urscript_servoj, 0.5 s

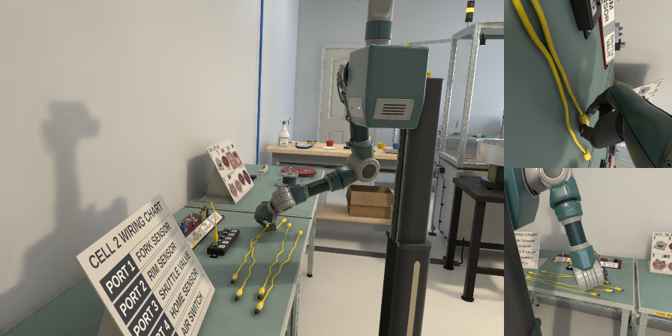R joints -17 16 -12 93 -45 -75 41, 311 -358 13, -33 -63 -70, 89 -45 -1, 1, tips 15 37 123, 16 61 124, 6 44 64, -10 42 57, -21 41 52. Torso joints 915. Base. Camera 459 1193 535, -5 -98 -18, -100 4 3
servoj([-0.2969, 0.2865, -0.2072, 1.6190, -0.7939, -1.3054, 0.7155])
rq_move(252)
set_thumb([0.015, 0.037, 0.123])
set_index([0.016, 0.061, 0.124])
set_middle([0.006, 0.044, 0.064])
set_ring([-0.010, 0.042, 0.057])
set_little([-0.021, 0.041, 0.052])
set_torso([0.915])
set_base([0.000, 0.000, 0.0000])

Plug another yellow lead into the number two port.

servoj([-0.3038, 0.2896, -0.2027, 1.6478, -0.7878, -1.3190, 0.6978])
rq_move(255)
set_thumb([0.016, 0.050, 0.118])
set_index([0.018, 0.046, 0.119])
set_middle([0.006, 0.045, 0.063])
set_ring([-0.011, 0.042, 0.056])
set_base([0.000, 0.000, 0.0003])
